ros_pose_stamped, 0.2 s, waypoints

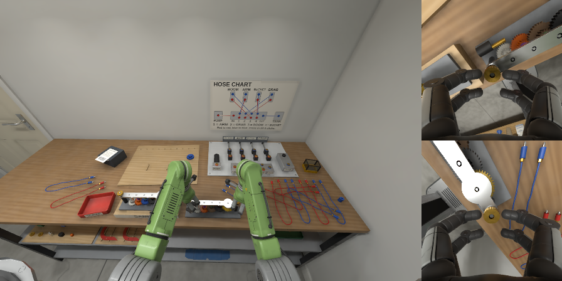R 478 -129 86, 0 0 -100, 87 -50 0, 30, tips 19 -23 131, 18 23 131, -18 23 130, -18 -22 130. L 468 132 86, 0 0 -100, -50 -87 0, 31, tips 19 24 130, 18 -23 130, -18 -23 130, -18 22 130. Base. Camera 119 3 775, 77 3 -63, 3 -100 0
right_pose: {position: {x: 0.4777, y: -0.1287, z: 0.0863}, orientation: {x: 0.865, y: 0.502, z: 0.001, w: 0.002}}
right_gripper: {position: 0.0304}
right_thumb: {thumb_x: 0.0188, thumb_y: -0.0230, thumb_z: 0.1307}
right_index: {index_x: 0.0184, index_y: 0.0234, index_z: 0.1306}
right_middle: {middle_x: -0.0184, middle_y: 0.0230, middle_z: 0.1301}
right_ring: {ring_x: -0.0184, ring_y: -0.0224, ring_z: 0.1301}
left_pose: {position: {x: 0.4681, y: 0.1319, z: 0.0862}, orientation: {x: -0.966, y: 0.259, z: 0.000, w: 0.002}}
left_gripper: {position: 0.0307}
left_thumb: {thumb_x: 0.0186, thumb_y: 0.0235, thumb_z: 0.1302}
left_index: {index_x: 0.0184, index_y: -0.0231, index_z: 0.1304}
left_middle: {middle_x: -0.0184, middle_y: -0.0227, middle_z: 0.1303}
left_ring: {ring_x: -0.0184, ring_y: 0.0224, ring_z: 0.1302}
base: {forward: 0.0000, left: 0.0000, turn_left: 0.000}

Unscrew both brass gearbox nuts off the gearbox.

right_pose: {position: {x: 0.4778, y: -0.1288, z: 0.0863}, orientation: {x: 0.864, y: 0.504, z: 0.001, w: 0.002}}
right_gripper: {position: 0.0293}
right_thumb: {thumb_x: 0.0188, thumb_y: -0.0215, thumb_z: 0.1307}
right_index: {index_x: 0.0184, index_y: 0.0219, index_z: 0.1306}
right_middle: {middle_x: -0.0184, middle_y: 0.0226, middle_z: 0.1301}
right_ring: {ring_x: -0.0184, ring_y: -0.0224, ring_z: 0.1302}
left_pose: {position: {x: 0.4681, y: 0.1312, z: 0.0863}, orientation: {x: -0.967, y: 0.255, z: 0.001, w: 0.002}}
left_gripper: {position: 0.0295}
left_thumb: {thumb_x: 0.0186, thumb_y: 0.0220, thumb_z: 0.1302}
left_index: {index_x: 0.0184, index_y: -0.0216, index_z: 0.1304}
left_middle: {middle_x: -0.0184, middle_y: -0.0217, middle_z: 0.1304}
left_ring: {ring_x: -0.0184, ring_y: 0.0221, ring_z: 0.1295}
base: {forward: 0.0001, left: 0.0000, turn_left: 0.000}
